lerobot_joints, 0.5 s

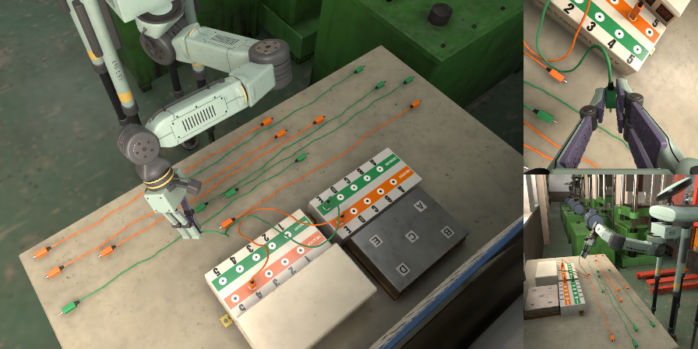R joints -24 105 81 111 -79 -96 55, 716 -235 129, 48 7 -88, 56 -79 24, 13. Torso joints 618. Base. Camera 1114 -344 1009, -41 32 -86, 60 80 1
{"j1.pos": -23.5, "j2.pos": 105.2, "j3.pos": 80.9, "j4.pos": 110.6, "j5.pos": -78.5, "j6.pos": -95.8, "j7.pos": 55.1, "grip.pos": 11, "t1.pos": 617.8, "forward.pos": 0.0, "left.pos": 0.0, "turn_left.pos": 0.0}

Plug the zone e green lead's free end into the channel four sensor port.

{"j1.pos": -31.1, "j2.pos": 108.8, "j3.pos": 85.4, "j4.pos": 123.1, "j5.pos": -63.0, "j6.pos": -91.7, "j7.pos": 60.9, "grip.pos": 0, "t1.pos": 619.4, "forward.pos": 0.0, "left.pos": 0.0, "turn_left.pos": 0.0}
